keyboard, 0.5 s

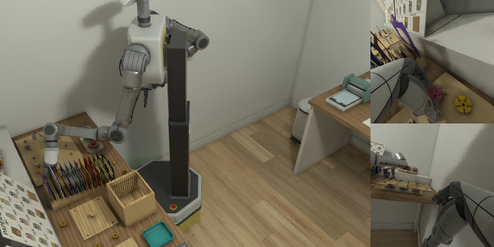R -313 1291 1864, -34 78 -52, -88 -47 -12, 104, tips 9 -10 133, 25 112 135, 6 113 135, -11 113 131. L -715 1332 1280, -25 97 -6, -28 -1 96, 16, tips 16 -28 122, 17 -73 124, 7 -47 75, -11 -45 66. Base. Camera 1349, 0 62 79, 100 0 0

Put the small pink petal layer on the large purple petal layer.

L> r5 x15
